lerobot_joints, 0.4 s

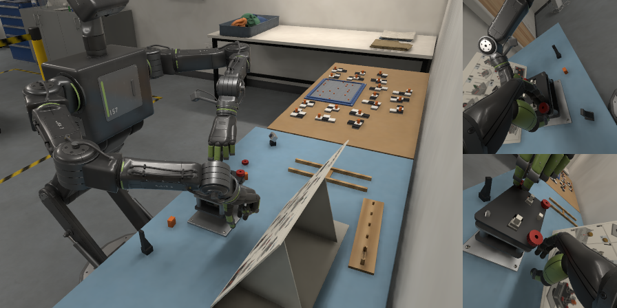R joints 81 29 -89 60 117 -63 -62, 581 -115 58, 0 0 -100, 11 99 0, 29, tips 15 25 125, 24 69 126, 6 69 126, -10 40 66, -21 39 60. L joints 94 33 -95 104 94 -50 -3, 453 3 139, 1 1 -100, -29 96 0, 29, tips 15 -25 124, 24 -69 125, 6 -69 125, -10 -40 66, -21 -39 59. Torso joints 375. Base. Camera 930 -748 673, -43 75 -50, 87 49 -2
{"right_j1.pos": 81.1, "right_j2.pos": 29.1, "right_j3.pos": -88.6, "right_j4.pos": 60.4, "right_j5.pos": 117.2, "right_j6.pos": -62.8, "right_j7.pos": -62.1, "right_grip.pos": 31, "right_thumb_x.pos": 15.0, "right_thumb_y.pos": 24.8, "right_thumb_z.pos": 124.5, "right_index_x.pos": 23.6, "right_index_y.pos": 69.1, "right_index_z.pos": 125.6, "right_middle_x.pos": 6.0, "right_middle_y.pos": 69.2, "right_middle_z.pos": 125.6, "right_ring_x.pos": -10.0, "right_ring_y.pos": 40.0, "right_ring_z.pos": 66.0, "right_little_x.pos": -21.1, "right_little_y.pos": 38.9, "right_little_z.pos": 59.7, "left_j1.pos": 94.2, "left_j2.pos": 32.9, "left_j3.pos": -94.8, "left_j4.pos": 103.6, "left_j5.pos": 94.1, "left_j6.pos": -49.9, "left_j7.pos": -3.1, "left_grip.pos": 30, "left_thumb_x.pos": 15.1, "left_thumb_y.pos": -24.9, "left_thumb_z.pos": 124.5, "left_index_x.pos": 23.8, "left_index_y.pos": -68.9, "left_index_z.pos": 125.4, "left_middle_x.pos": 6.3, "left_middle_y.pos": -68.8, "left_middle_z.pos": 125.0, "left_ring_x.pos": -9.9, "left_ring_y.pos": -40.0, "left_ring_z.pos": 66.1, "left_little_x.pos": -21.0, "left_little_y.pos": -38.7, "left_little_z.pos": 59.2, "t1.pos": 375.3, "forward.pos": 0.0, "left.pos": 0.0, "turn_left.pos": 0.0}

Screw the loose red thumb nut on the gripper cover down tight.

{"right_j1.pos": 81.0, "right_j2.pos": 29.1, "right_j3.pos": -88.6, "right_j4.pos": 60.2, "right_j5.pos": 117.2, "right_j6.pos": -62.7, "right_j7.pos": -62.2, "right_grip.pos": 31, "right_thumb_x.pos": 15.0, "right_thumb_y.pos": 25.0, "right_thumb_z.pos": 124.5, "right_index_x.pos": 23.6, "right_index_y.pos": 69.0, "right_index_z.pos": 125.6, "right_middle_x.pos": 6.0, "right_middle_y.pos": 69.2, "right_middle_z.pos": 125.6, "right_ring_x.pos": -10.3, "right_ring_y.pos": 40.3, "right_ring_z.pos": 65.6, "right_little_x.pos": -21.6, "right_little_y.pos": 38.9, "right_little_z.pos": 59.6, "left_j1.pos": 96.6, "left_j2.pos": 30.6, "left_j3.pos": -97.2, "left_j4.pos": 114.8, "left_j5.pos": 62.8, "left_j6.pos": -60.7, "left_j7.pos": 56.2, "left_grip.pos": 30, "left_thumb_x.pos": 14.5, "left_thumb_y.pos": -25.4, "left_thumb_z.pos": 124.8, "left_index_x.pos": 23.8, "left_index_y.pos": -68.4, "left_index_z.pos": 125.4, "left_middle_x.pos": 6.3, "left_middle_y.pos": -69.0, "left_middle_z.pos": 125.2, "left_ring_x.pos": -10.0, "left_ring_y.pos": -40.0, "left_ring_z.pos": 66.3, "left_little_x.pos": -20.6, "left_little_y.pos": -38.8, "left_little_z.pos": 59.2, "t1.pos": 375.8, "forward.pos": 0.2, "left.pos": 0.0, "turn_left.pos": 0.0}
